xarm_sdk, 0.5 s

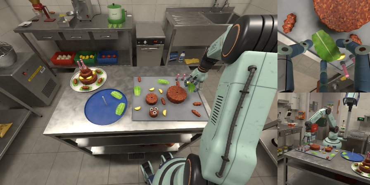R 390 -337 935, 1 0 -100, 99 -15 1, 60, tips 0 -36 147, 34 20 146, -34 19 146. Base. Head -20 52. Camera 45 184 1497, 59 -21 -78, -34 -94 0
arm.set_servo_cartesian([390.4, -337.1, 935.0, 179.6, 0.0, 81.1])
arm.set_gripper_position(359)
arm.move_thumb(0.0, -36.1, 146.7)
arm.move_index(33.8, 19.6, 146.5)
arm.move_middle(-33.9, 19.1, 146.3)
base.move(0.0, 0.0, 0.0)
head.move(-19.6, 51.5)

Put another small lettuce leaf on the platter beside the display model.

arm.set_servo_cartesian([440.0, -229.5, 963.9, 179.9, -0.2, 74.1])
arm.set_gripper_position(270)
arm.move_thumb(0.0, -33.8, 146.3)
arm.move_index(28.8, 16.6, 145.5)
arm.move_middle(-29.9, 17.3, 145.8)
base.move(0.0, 0.2, 0.0)
